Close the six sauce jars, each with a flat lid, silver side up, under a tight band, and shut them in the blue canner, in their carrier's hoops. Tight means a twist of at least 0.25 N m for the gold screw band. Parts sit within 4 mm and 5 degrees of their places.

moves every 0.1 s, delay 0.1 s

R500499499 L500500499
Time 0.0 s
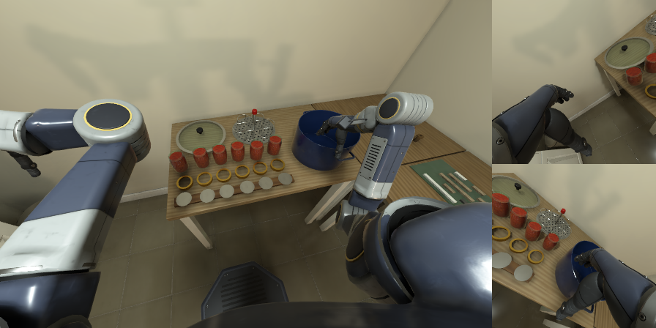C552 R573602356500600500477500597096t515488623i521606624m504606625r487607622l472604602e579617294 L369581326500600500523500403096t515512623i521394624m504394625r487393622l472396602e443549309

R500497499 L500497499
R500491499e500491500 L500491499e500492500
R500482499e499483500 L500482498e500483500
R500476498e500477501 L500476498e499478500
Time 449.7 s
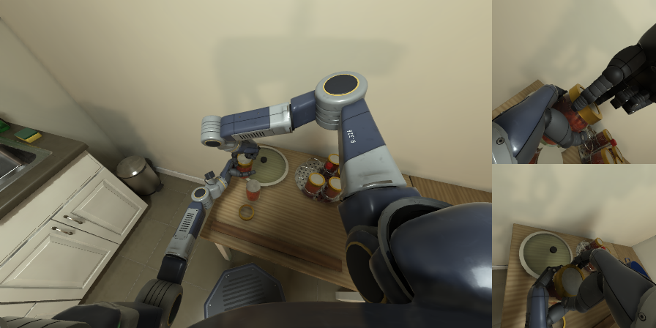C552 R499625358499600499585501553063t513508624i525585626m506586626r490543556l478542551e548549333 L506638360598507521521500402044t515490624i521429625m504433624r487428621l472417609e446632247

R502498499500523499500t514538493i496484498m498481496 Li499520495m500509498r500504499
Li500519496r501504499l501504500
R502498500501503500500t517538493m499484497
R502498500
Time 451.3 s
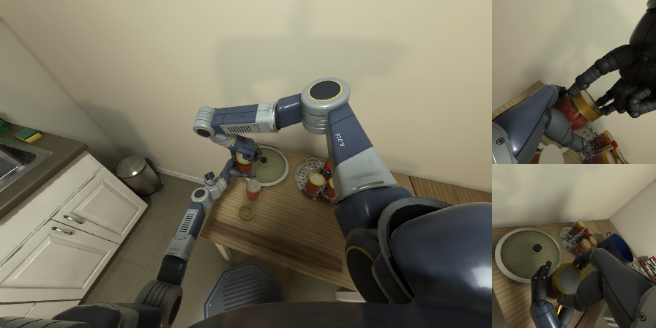C552 R500625359500600500598500521062t522509625i523588625m504585625r490543556l478542551e543551333 L505639360597507522523500403096t515511623i521390622m504394624r488399623l473398604e447632247

Li500504502r500495499l499497498
Rt497535493 L499499498
L494499497
Rt498535493 L488499496r500499500
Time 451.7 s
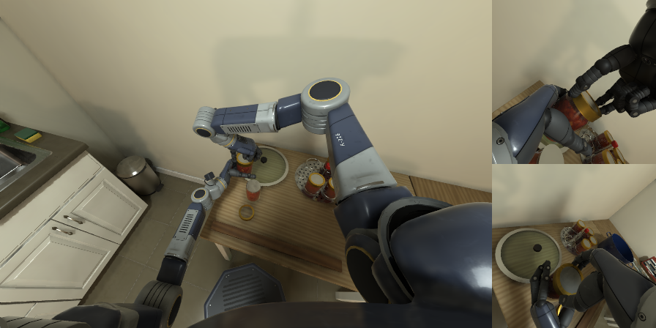C552 R500625359500600500598500522062t518509625i523587625m505585625r490543556l478542551e543551333 L504639360597507523523500403096t515512623i521394624m504393625r488394622l473398604e447632247

L478498494
R501498499 L468497492
R506498501500498500500 L458496489
R513499503500494500500 L452495485
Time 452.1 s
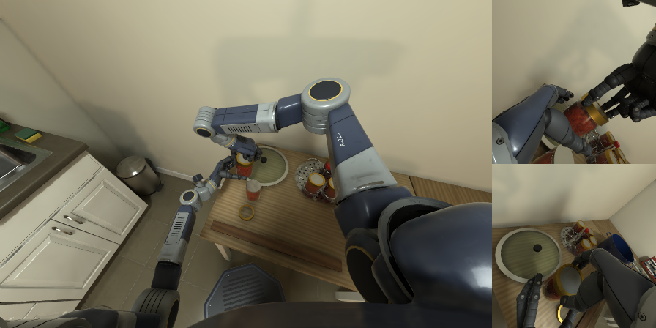C552 R500626359500600500598500522063t516509625i523587625m505586625r490543556l478542551e544551333 L493638358597507523523500403096t515512623i521394624m504394625r488393622l473398604e446633243

R524499507501490500500t500535493i499480498e523489499 L451491481
R535500510501486499500 L453487478500499500500
R547501515500481499500 L457485476
R554502518500477500500e555485489 L462485477501499500500
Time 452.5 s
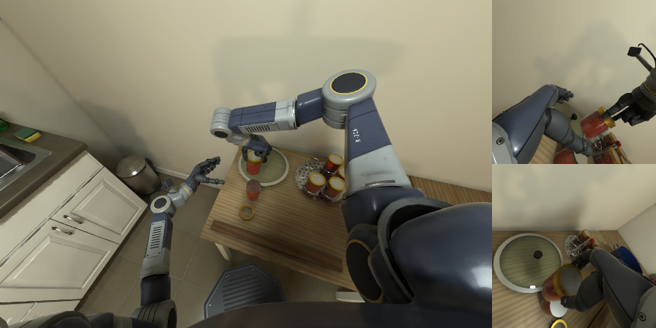C552 R512626363501600500592499539062t515509625i525587625m506586625r490543556l478542551e554547333 L472633350597507524524499403096t515512623i521394624m504394625r488393622l473398604e446633237

R560502520501476500500e557484483 L468486479
R562502521501475499500e557485477 L474488482
R561502520501475499500e557489471 L478491486500500499500
R560502519501475500500e562505464 L482493489
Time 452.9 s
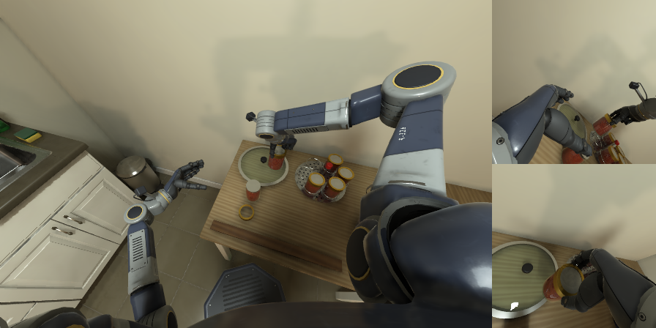C552 R542628374501600501567499574062t514509625i525587625m506586625r490543556l478542551e585540322 L457628341596507525525500403096t515512623i521394624m504394625r488393622l473398604e448633233

R558501518501475500500e562517458 L487495492500499500500
R557500519501475500500e549510458 L493496494
R557500520502475500500e536501461
R556500519502476500500e526499467
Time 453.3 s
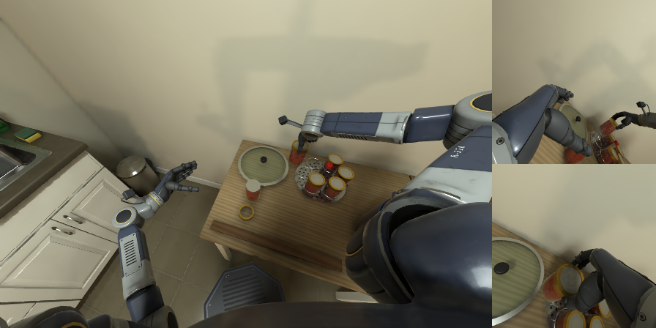C552 R565629381501600501539498592062t514509625i525587625m506586625r490543556l478542551e603544308 L453626339596507526526500404096t515512623i521394624m504394625r488393622l473398604e448633232

R550499517501479501500e517500476
R543498516501482501500e511503484
R534498514501486500500e508509490
R527499510501489500500e507515493
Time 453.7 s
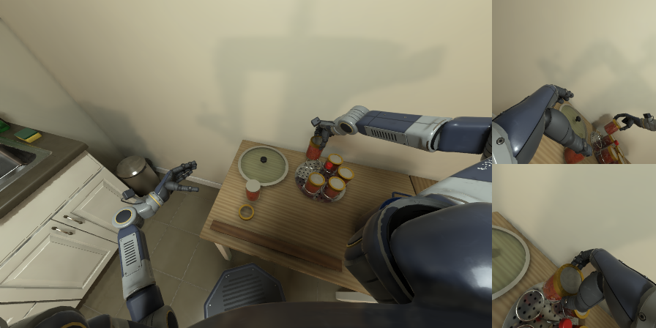C552 R586630389500600502509498600062t514509625i525587625m506586625r490543556l478542551e611544297 L453626339596507526526500404096t515512623i521394624m504394625r488393622l473398604e448633233

R517499506502492500500e505513495
R510499502501495500500
Rt504535493i497480498m501484497
R501497499
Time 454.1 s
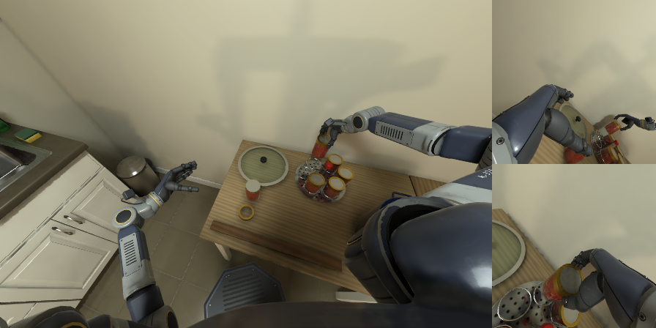C552 R593631392499600503499497600062t514509624i525587625m506586625r490543556l478542551e614550294 L453626339596507526526500404096t515512623i521394624m504394625r488393622l473398604e447633232

hold
hold
hold
hold
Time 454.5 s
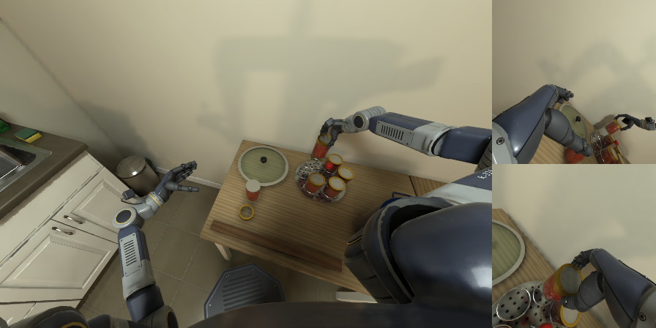C552 R593631392499600503499497600062t515509625i524587625m506586625r490543556l478542551e614550294 L453626339596507526526500404096t515512623i521394624m504394625r488393622l473398604e448633232

hold
R498496498
R498495499
hold
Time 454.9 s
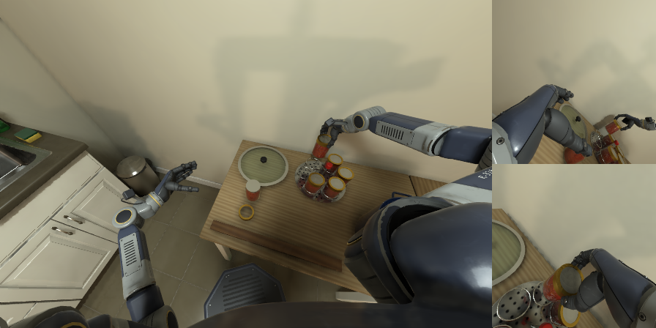C552 R593631392499600503499497600062t515509625i524587625m506586625r490543556l478542551e614550294 L453626339596507526526500404096t515512623i521394624m504394625r488393622l473398604e448633232

hold
R499498498501499500500
R500501497
R501506496
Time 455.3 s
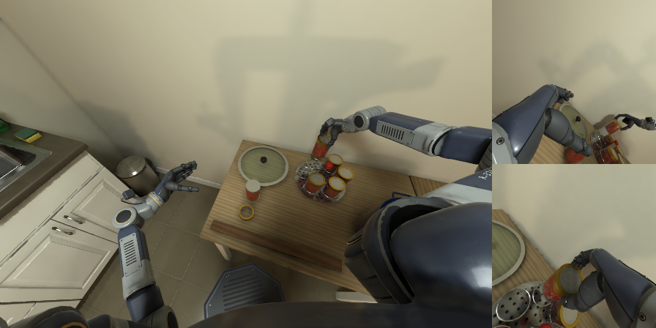C552 R593631392499600504498496600062t515509625i524587625m506586625r490543556l478542551e614550294 L453626339596507526526500404096t515512623i521394624m504394625r488393622l473398604e448633232

R501514497501500501500
R500521497501500502500
R500527497e498516505
R500529498
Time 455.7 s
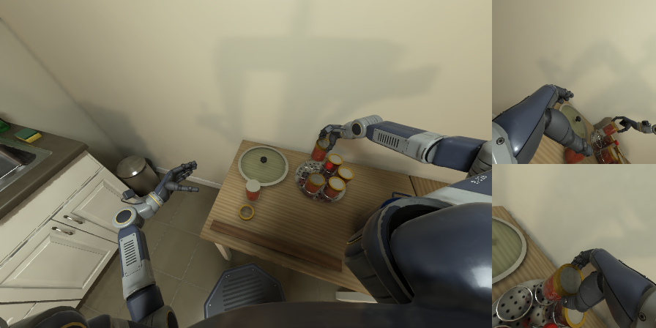C552 R594639391497600504498496600062t515509625i524587625m506586625r490543556l478542551e615556293 L453626339596507526526500404096t515512623i521394624m504394625r488393622l473398604e448633233

R499526499
R498523499
R498519499
R498516499
